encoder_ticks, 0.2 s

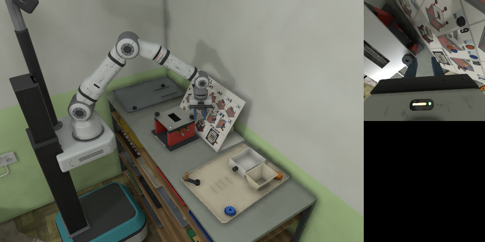R joints 30 35 90 0 55 -87, 570 -293 144, 1 0 -100, 83 -55 0, 37. Torso joints 493. Base. Camera -183 -1237 1018, 45 66 -60, 83 -56 0
2389,2447,3072,2052,2669,1062,37,493,0,0,2048

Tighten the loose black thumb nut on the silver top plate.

2394,2420,3118,2047,2654,1057,38,493,0,0,2048
